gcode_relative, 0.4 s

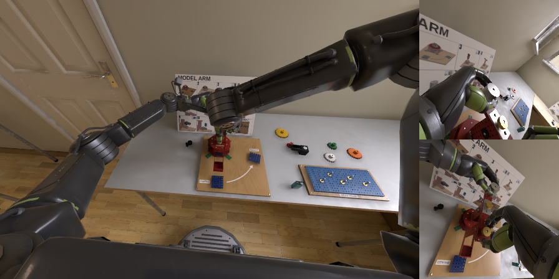R 433 -8 1014, -3 2 -100, 97 -25 -3, 35, tips 15 22 124, 24 72 125, 6 72 125, -10 40 66, -22 39 59. L 594 -6 1020, -33 -91 -24, -94 34 0, 32, tips 15 -23 124, 23 -70 125, 6 -70 125, -10 -43 56, -22 -42 51. Base. Head 5 50. Camera 100 8 1395, 63 5 -77, 8 -100 0

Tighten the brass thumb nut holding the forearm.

T1 G91 G1 X1.3 Y0.3 Z2.7 A0.8 B-0.7 C4.3 S22.8
T1 M100 (thumb) 0.4 7.4 -1.8
T1 M100 (index) 0.1 -3.5 -0.6
T1 M100 (middle) 0.4 -4.1 -0.2
T1 M100 (ring) 0.1 0.0 -1.6
T1 M100 (little) 0.8 0.0 -2.1
T2 G91 G1 X0.1 Y-0.1 Z-0.1 A0.0 B0.0 C0.0 S16.7
